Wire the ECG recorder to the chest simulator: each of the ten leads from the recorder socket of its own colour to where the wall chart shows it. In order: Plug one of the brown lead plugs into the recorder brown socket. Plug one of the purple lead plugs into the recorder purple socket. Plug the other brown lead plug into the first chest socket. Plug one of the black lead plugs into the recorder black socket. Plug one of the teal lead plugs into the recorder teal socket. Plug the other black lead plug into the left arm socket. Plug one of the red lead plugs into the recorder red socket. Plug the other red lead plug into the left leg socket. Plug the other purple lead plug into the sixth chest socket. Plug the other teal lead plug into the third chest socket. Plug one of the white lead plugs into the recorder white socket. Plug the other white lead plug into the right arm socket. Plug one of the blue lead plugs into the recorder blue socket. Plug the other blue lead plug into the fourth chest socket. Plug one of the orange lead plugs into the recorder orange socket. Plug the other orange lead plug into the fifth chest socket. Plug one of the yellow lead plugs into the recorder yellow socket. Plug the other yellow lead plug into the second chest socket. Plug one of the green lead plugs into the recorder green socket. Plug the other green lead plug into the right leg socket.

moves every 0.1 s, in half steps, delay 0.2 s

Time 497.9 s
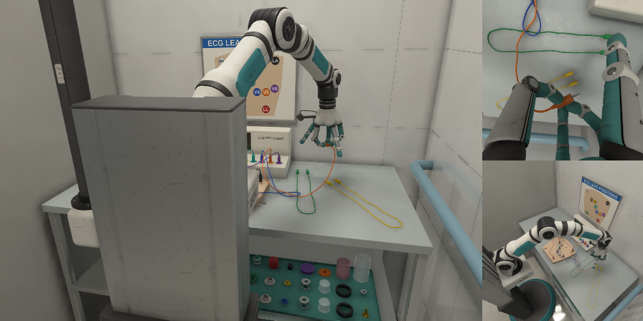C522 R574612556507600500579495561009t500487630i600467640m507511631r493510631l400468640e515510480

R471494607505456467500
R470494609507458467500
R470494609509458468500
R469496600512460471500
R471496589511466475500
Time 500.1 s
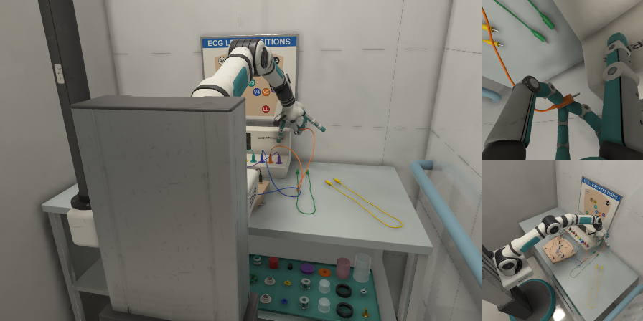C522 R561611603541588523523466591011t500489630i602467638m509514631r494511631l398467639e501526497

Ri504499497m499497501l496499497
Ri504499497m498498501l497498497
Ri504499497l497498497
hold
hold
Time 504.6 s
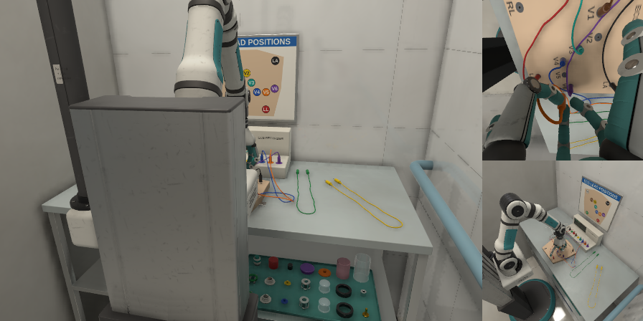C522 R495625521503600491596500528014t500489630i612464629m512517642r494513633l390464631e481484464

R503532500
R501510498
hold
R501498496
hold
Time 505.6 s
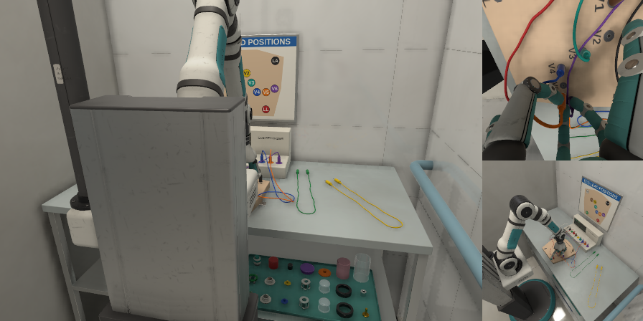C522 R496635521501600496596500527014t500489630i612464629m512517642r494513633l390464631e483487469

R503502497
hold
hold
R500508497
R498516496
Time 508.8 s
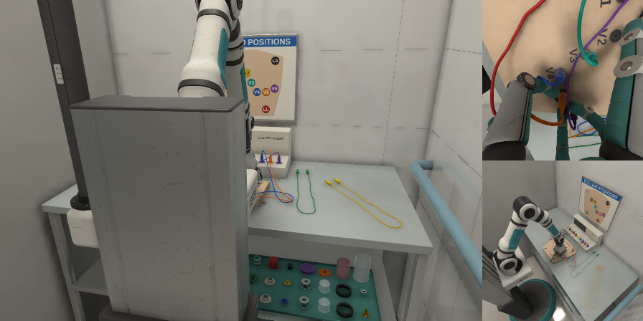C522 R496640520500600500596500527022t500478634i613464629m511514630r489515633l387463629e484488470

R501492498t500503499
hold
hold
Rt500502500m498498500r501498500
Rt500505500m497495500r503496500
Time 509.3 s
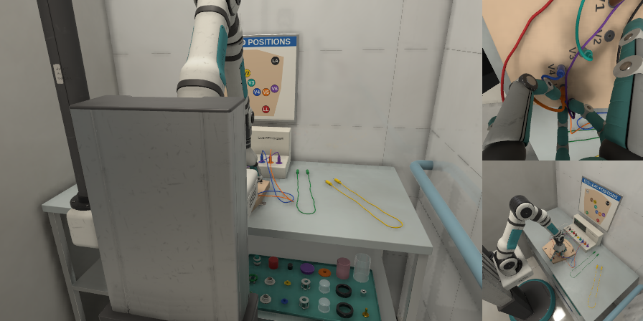C522 R496637520500600500596500527020t500482633i613464629m511515633r490515633l387463629e484487469

Rt500505500r503496500
Rt500505500m496495499r503496500
Rt500505500m496495499r503495500
Rt500505500m496495499r504495499
Rt500505500m495495499r504495499
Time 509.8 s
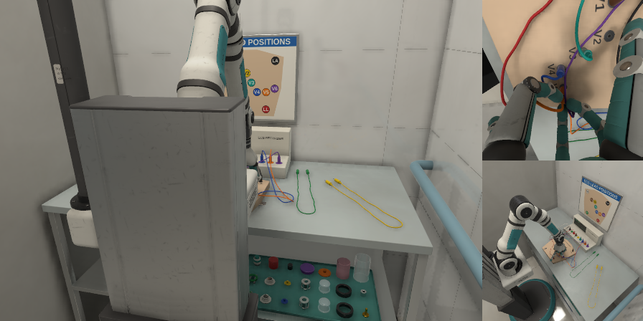C522 R496636520500600500596500527009t500488633i613464629m508510634r492510634l387463629e484487468

Rt500501499m497499498r502498498
Rt500505496i498500502m495495495r505495495l501501501
Rt500510492i494502505m491491491r508491491l504501503
Rt500514488m489488488r510488488l506502506
R500502497t500515487i494502505m488488487r510488487l506502505
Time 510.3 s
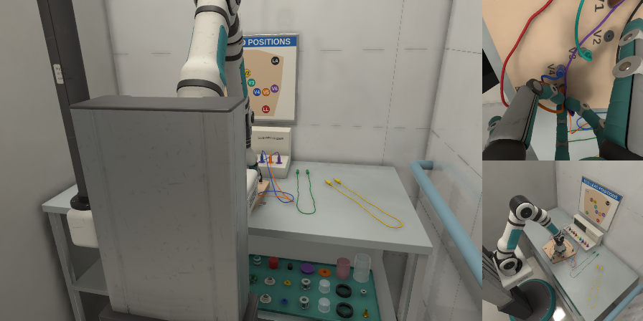C522 R496636520500600500596500527004t500492633i612464630m508507634r493508633l389464630e484487468

R500506497i494502505r510488488l506502505
R503510497t500513489i494502505m490490489r509489489l506502505
R503514497t500514487i494502504m489489488r510488488l506502505
R503518497t500514488i494502504l506502504
R500522497i493502504l505502503
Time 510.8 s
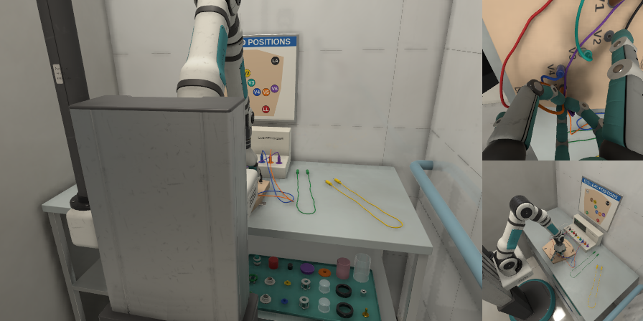C522 R496637520500600500596500527002t500492632i602467638m507506633r493507633l397466638e484487469

R501524496i493502504
R501522496i493502504l504501503
Ri494502503m489489489l506502503
R502516494i495502502l504501502
R502512494l500500499
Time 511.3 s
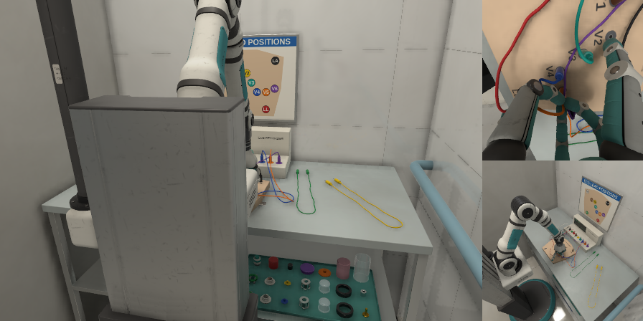C522 R496639521500600500596500527002t500492632i593470644m507506632r493507633l404469642e484488470

R502510494l502501501
R501506493
R501502493l505502502
hold
hold
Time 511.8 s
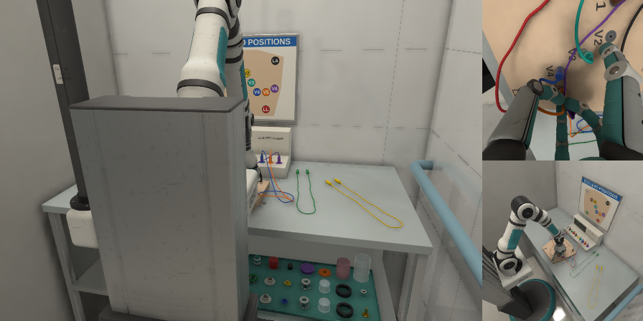C522 R496638520500600500596500527002t500492632i589471645m507506632r493507633l409471644e484488470

R501498498
hold
hold
R501500496
R501498498
hold
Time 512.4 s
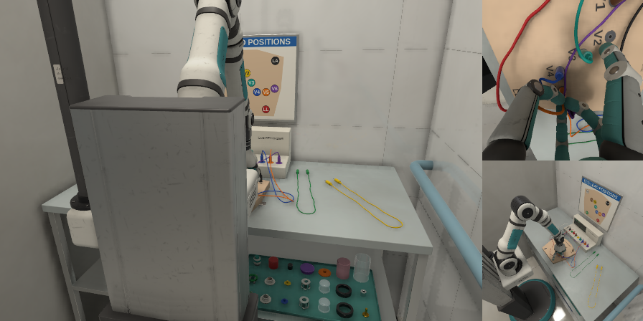C522 R496638521500600500596500527002t500492633i589471645m507506633r493507633l411471645e484488470

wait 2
Rt500514487
Rt500510489i503499499m491492490r508492490l497499499
Rt500498496i510496495m499503497r500502497l490496495
Rt500484499i517494490m506512501r492514501l483494490
Rt500483501i516494489m508515500r493513500l484494489
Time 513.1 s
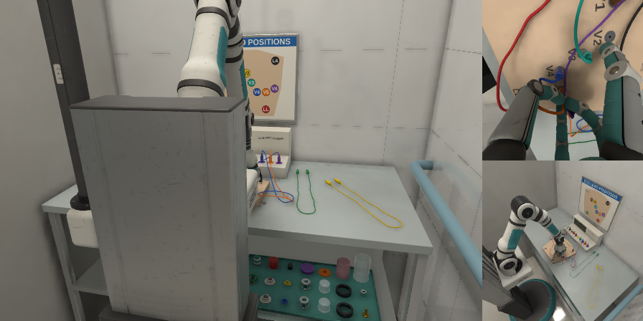C522 R496638521500600500596500527003t500492632i592470643m508506632r493507632l407470643e484488470

Rt500482503i512496491m510517501r490516501l488496491
Rt500491501i509497492m506510500r494508500l491497492
Rm503504500r497504500
hold
R501490496t500499500
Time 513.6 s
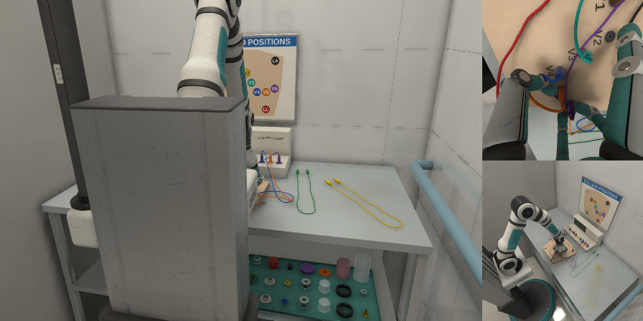C522 R496638521500600500596500527041t500472632i611464630m517523632r483523633l389464630e484488470

R501478493m499499500
R501448493
R502416494
R519400503t500501500
R544400514500498500500
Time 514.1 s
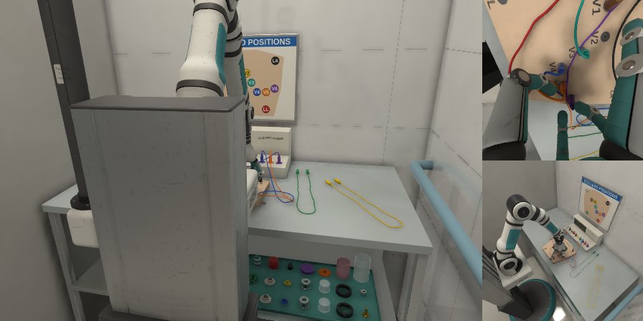C522 R496627520500600500596500527041t500471632i612463629m516522632r483523633l387463629e482482461

R576428528
R602466538500498500500
R615494544
R618500546500496500500
R618500546
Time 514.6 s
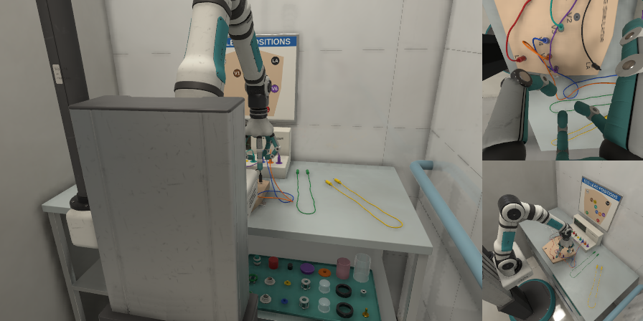C522 R516612528500600500596500529040t500472632i612463629m516522632r483523633l387463629e488482458

R622498545501496498500
R622498545
R621500546500498497500
R620502548498496499500
R623502547
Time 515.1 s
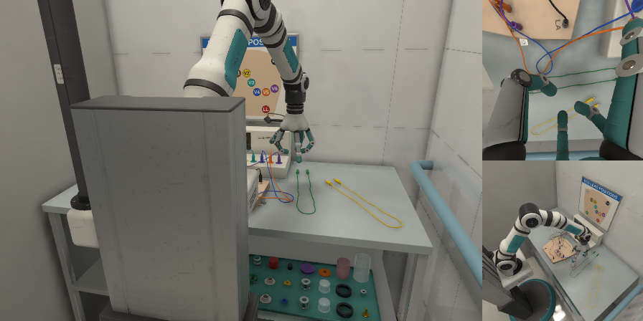C522 R549612541500600500595500532040t500472632i612463629m516522632r483523633l387463629e503493469

R621508546501498498500
R613522547
R588546536501498498500
R554570520
R525584508
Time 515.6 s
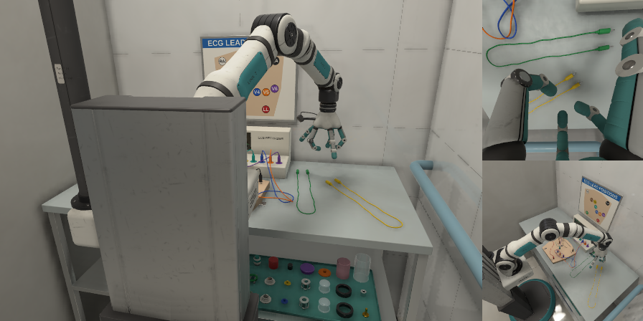C522 R579618554499600499594501534040t500472632i612463629m516522632r483523633l387463629e520516480

R506588502
R497580500
R496566499
R497540500
R498516499
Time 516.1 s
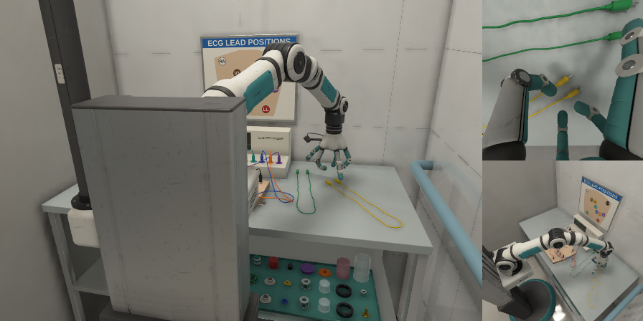C522 R582640555499600499594501534040t500472632i612463629m516522632r483523633l387463629e525530485

hold
hold
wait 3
R497498500
hold
hold
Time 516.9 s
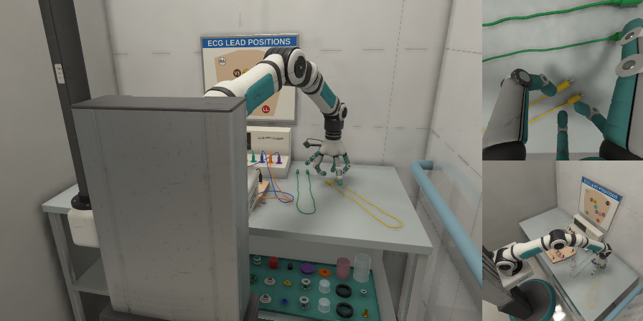C522 R582642555500600500594500534040t500472632i612463629m516522632r483523633l387463629e525531485

hold
R498518496t500502500m499499500r501498500
R498540493t500505500m497496500r503496500
R498546493
R497538495t500504500m497496500r503496500
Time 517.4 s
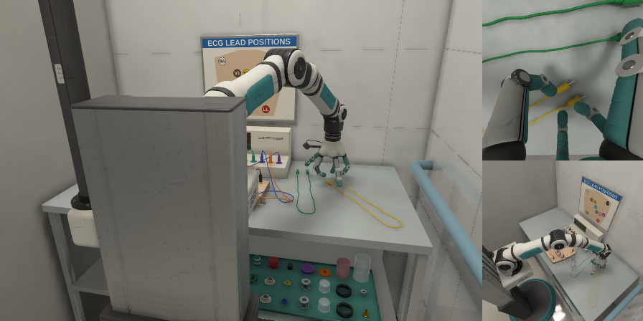C522 R582646555500600500594500534037t500474632i612463629m515521632r484522633l387463629e526534486

R494526498t500504500m497496500r503496500
R490516499501502498500t500501499i500500501m499499499r501499499l500500501
R492508501t500505497i498501502m497495497r504495497l503501503
R496506499t500501500i500500501m500499500r501499500l500501500
R498504499t500503499i498501502m498497499r502497499l502501502
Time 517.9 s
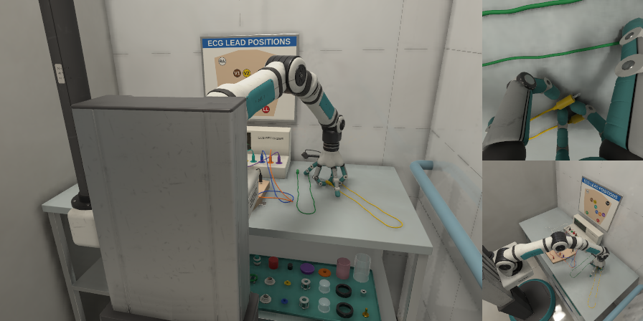C522 R581653555500600500594500534025t500480631i613463629m512517631r487517632l388463629e526537487

Rt500505497i495502505m497496497r503496497l505502505
Rt500503499i494502505m498498499r502498499l506502505
Rt500501500i494502505l506502505
Rt500497504i502499498m501502503r499502503l498499497
R500502497t500501503m499499503r501499503
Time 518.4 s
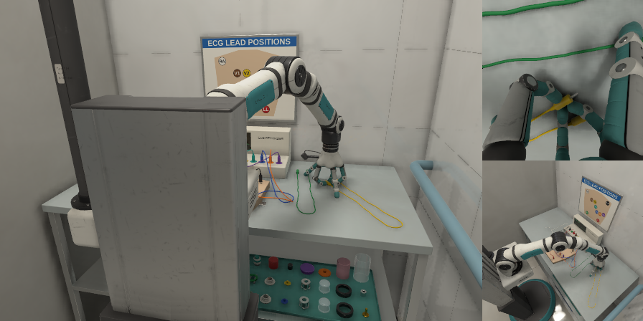C522 R580654555500600500594500534016t500484629i610464632m509513630r491513630l391465632e526537487

R500504497t500502502i503499497
Rt500503502m498497502r502497502
R497506497t500499501m498497501r502497501
Rt500501499m500499499r500499499l499500500
Rt500505496i496501503m497496496r502496496l501500502
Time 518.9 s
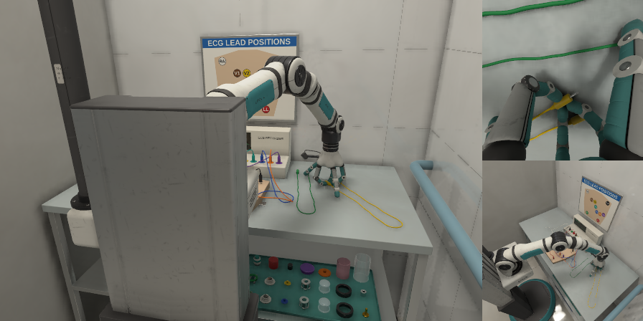C522 R581653555501600500594499534012t500485632i612463629m508511632r492512632l388464629e526537487

Rt500510493i494502505m496494494r504494494l504501504
Rt500511493i494502505m495493494r505493494l506502505
Rt500509494i494502505l506502505
Rt500509494i494502505m496492495l506502505
R498500496l506502505
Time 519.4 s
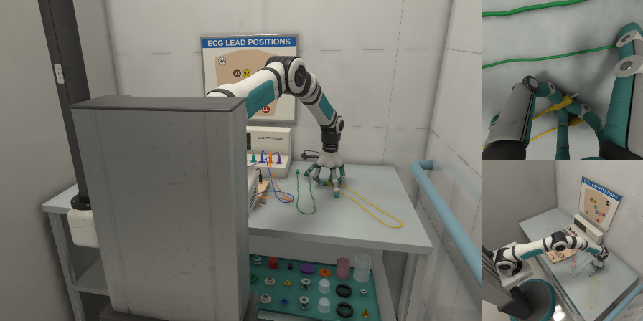C522 R580654555500600500594500534010t500487630i609465632m507511630r493511630l390464631e526537487

R498488496i494502505m495492494
R500468497
R501432498i494502505r505492494l506502505
R500400500i494502504l506502504
R499376504500498500500i494502504l506502504
